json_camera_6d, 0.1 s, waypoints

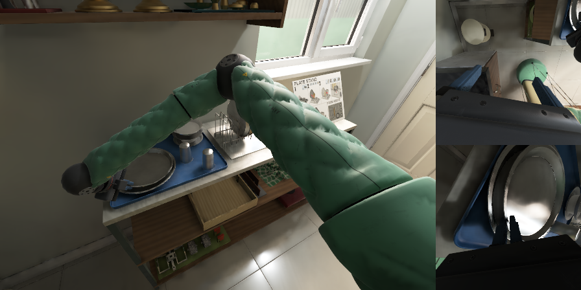R -344 156 676, 13 30 94, 20 -94 28, 7. L -591 92 301, -1 79 61, 98 -12 17, 110. Base. Camera 572, 1 -79 -62
{"right": {"position": [-0.344, 0.156, 0.676], "rotation": [-0.971, -0.152, 0.184, 0.200, -0.940, 0.276], "gripper": 0.007}, "left": {"position": [-0.591, 0.092, 0.301], "rotation": [-0.209, -0.602, 0.770, 0.978, -0.123, 0.169], "gripper": 0.110}, "base": [0.000, 0.000, 0.000]}

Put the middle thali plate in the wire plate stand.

{"right": {"position": [-0.344, 0.156, 0.677], "rotation": [-0.969, -0.159, 0.190, 0.208, -0.939, 0.274], "gripper": 0.000}, "left": {"position": [-0.592, 0.092, 0.302], "rotation": [-0.209, -0.603, 0.770, 0.978, -0.123, 0.169], "gripper": 0.110}, "base": [0.000, 0.000, 0.000]}
